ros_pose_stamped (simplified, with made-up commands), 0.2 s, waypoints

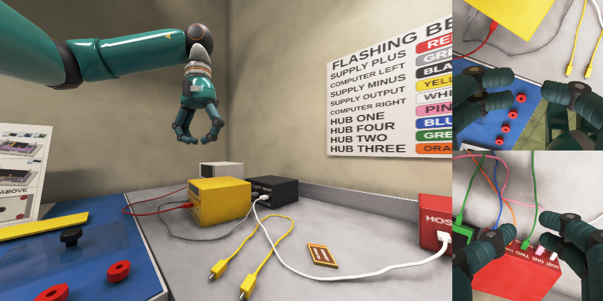R 447 -193 214, 0 0 -100, -21 98 0, 21, tips 0 -19 146, 12 19 147, -12 19 147. L 414 310 203, -1 0 -100, 8 -100 0, 22, tips 0 20 130, 12 -19 130, -12 -19 130. Base. Head 36 0. Camera 172 53 189, 81 59 0, 59 -81 0
right_pose: {position: {x: 0.4473, y: -0.1934, z: 0.2137}, orientation: {x: -0.107, y: 0.994, z: -0.002, w: 0.001}}
right_gripper: {position: 0.0209}
right_thumb: {thumb_x: 0.0000, thumb_y: -0.0193, thumb_z: 0.1456}
right_index: {index_x: 0.0115, index_y: 0.0187, index_z: 0.1466}
right_middle: {middle_x: -0.0115, middle_y: 0.0188, middle_z: 0.1468}
left_pose: {position: {x: 0.4145, y: 0.3102, z: 0.2025}, orientation: {x: -0.999, y: -0.042, z: 0.003, w: 0.001}}
left_gripper: {position: 0.0221}
left_thumb: {thumb_x: 0.0000, thumb_y: 0.0201, thumb_z: 0.1299}
left_index: {index_x: 0.0115, index_y: -0.0190, index_z: 0.1303}
left_middle: {middle_x: -0.0115, middle_y: -0.0191, middle_z: 0.1304}
base: {forward: 0.0000, left: 0.0000, turn_left: 0.000}
head: {pan: 0.629, tilt: 0.000}

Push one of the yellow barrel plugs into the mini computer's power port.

right_pose: {position: {x: 0.4474, y: -0.1936, z: 0.2137}, orientation: {x: -0.107, y: 0.994, z: -0.001, w: 0.001}}
right_gripper: {position: 0.0215}
right_index: {index_x: 0.0115, index_y: 0.0184, index_z: 0.1470}
right_middle: {middle_x: -0.0115, middle_y: 0.0183, middle_z: 0.1469}
left_pose: {position: {x: 0.4132, y: 0.3069, z: 0.2005}, orientation: {x: -0.999, y: -0.042, z: 0.003, w: 0.001}}
left_gripper: {position: 0.0224}
left_thumb: {thumb_x: 0.0000, thumb_y: 0.0209, thumb_z: 0.1295}
left_middle: {middle_x: -0.0115, middle_y: -0.0196, middle_z: 0.1309}
base: {forward: 0.0000, left: -0.0001, turn_left: 0.000}
head: {pan: 0.627, tilt: 0.000}
